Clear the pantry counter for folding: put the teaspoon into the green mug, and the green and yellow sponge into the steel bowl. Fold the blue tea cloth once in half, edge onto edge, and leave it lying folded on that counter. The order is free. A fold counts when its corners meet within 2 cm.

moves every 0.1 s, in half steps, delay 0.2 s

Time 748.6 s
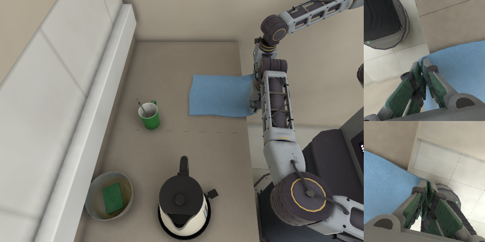C558 R577687429498600501600502493003e674608447 L566690383499600510400498507007e560633277

R512496498
R505496497502500499500 L503498498
hold
R502496499
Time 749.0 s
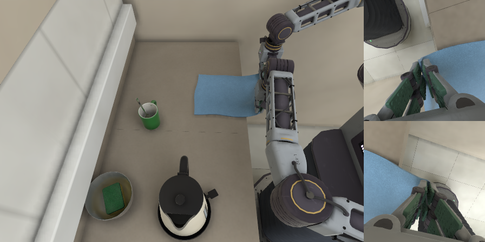C558 R582686429499600500600501493003e679605444 L569690383500599511400499507007e559633276

L503496496
hold
R490482499 L492484498502502499500
R469454502501502497500 L475464500505502502500
R449436503 L459450500508502502500
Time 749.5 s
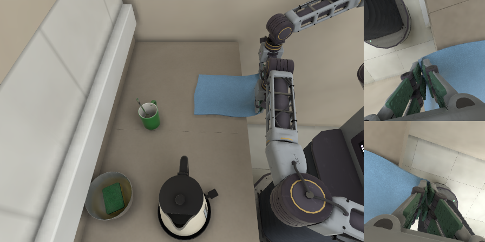C558 R582686429499600500600501493003e679604444 L570690383500599511400499507007e559633277

R434434505500500496500 L447448500508502502500
R433444503500500496500 L445456501508502502500
R436454504 L451464502508502502500
R442466503501502497500 L457472501508502502500e498490497
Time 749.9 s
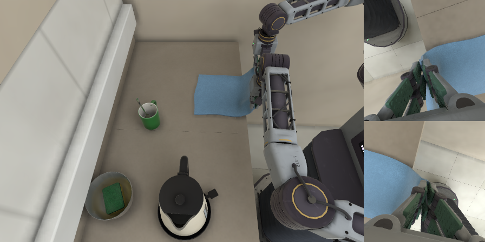C558 R572675430501600500600499493003e670611449 L562681383499599515400498508007e558631274

R446472503501502497500 L459476500508502502500e498490497
R448480502503502496500 L459484500
R448486502502500495500 L460490502505502502500
R443492505 L460492502506502503500
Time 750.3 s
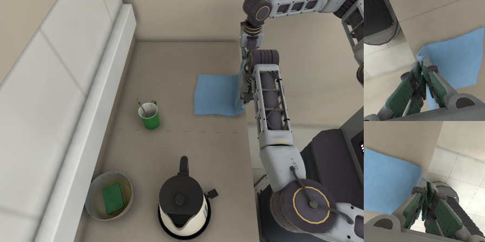C558 R558667431504600499600496492003e653625455 L551675384498598521401496510007e557629272

R434498505502502495500e403562486 L450496501508502502500
R430502503501502493500e407538481 L448500502508502502500
R428506502502502492500e410516479 L453506501508502502500
R429510504502500492500e418506477 L457508501506502503500
